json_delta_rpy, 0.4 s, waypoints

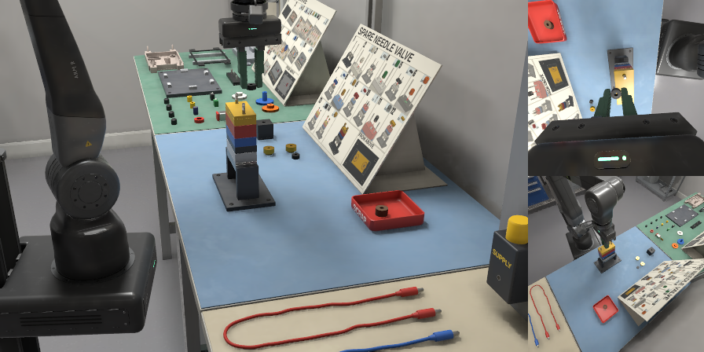R 387 86 241, 0 0 -100, -98 -20 0, 18. Base. Camera 363 -1150 598, 3 91 -41, 100 -4 -1

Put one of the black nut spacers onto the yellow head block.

{"arm": {"position": {"x": -14.1, "y": -23.1, "z": -16.3}, "rotation": {"roll": -0.4, "pitch": 0.1, "yaw": 0.0}, "grip": 0.14}, "base": {"forward": 0.0, "left": 0.1, "turn_left": 0.0}}
